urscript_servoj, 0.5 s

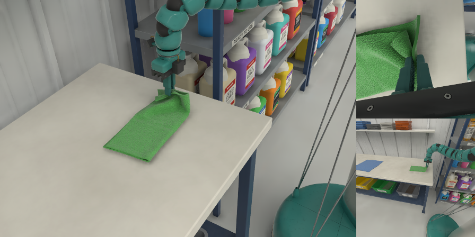R joints -43 11 29 14 46 -34 63, 675 -113 57, 4 1 -100, -74 -67 -4, 6. Torso joints 889. Camera 831 920 769, -13 -77 -62, -98 21 -5
servoj([-0.7485, 0.1991, 0.5042, 0.2515, 0.8049, -0.5887, 1.1039])
rq_move(240)
set_torso([0.889])

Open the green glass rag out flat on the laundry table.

servoj([-0.7246, 0.1796, 0.5018, 0.2569, 0.8299, -0.5904, 1.1035])
rq_move(150)
